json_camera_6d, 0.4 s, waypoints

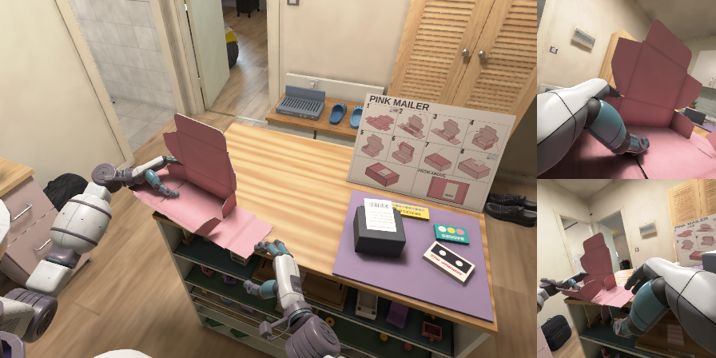R -33 228 809, -64 5 77, 32 -89 33, 74, tips 21 11 154, 30 105 155, 6 105 155. L -297 12 1079, 85 52 5, -49 84 -24, 79, tips 42 -12 153, 30 -112 155, 6 -110 154. Base. Camera 1649, -3 -73 -68
{"right": {"position": [-0.033, 0.228, 0.809], "rotation": [-0.703, -0.451, -0.550, 0.317, -0.891, 0.325], "gripper": 0.074, "thumb": [0.021, 0.011, 0.154], "index": [0.030, 0.105, 0.155], "middle": [0.006, 0.105, 0.155]}, "left": {"position": [-0.297, 0.012, 1.079], "rotation": [0.165, -0.178, -0.970, -0.493, 0.837, -0.238], "gripper": 0.079, "thumb": [0.042, -0.012, 0.153], "index": [0.030, -0.112, 0.155], "middle": [0.006, -0.110, 0.154]}, "base": [0.000, 0.000, 0.000]}

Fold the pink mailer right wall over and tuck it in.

{"right": {"position": [-0.045, 0.266, 0.845], "rotation": [-0.592, -0.561, -0.578, 0.525, -0.813, 0.251], "gripper": 0.074, "thumb": [0.022, 0.011, 0.153], "index": [0.030, 0.105, 0.155], "middle": [0.006, 0.105, 0.155]}, "left": {"position": [-0.295, 0.020, 1.087], "rotation": [0.167, -0.151, -0.974, -0.494, 0.842, -0.215], "gripper": 0.084, "thumb": [0.021, -0.006, 0.153], "index": [0.030, -0.110, 0.155], "middle": [0.006, -0.110, 0.154]}, "base": [0.000, 0.000, 0.000]}
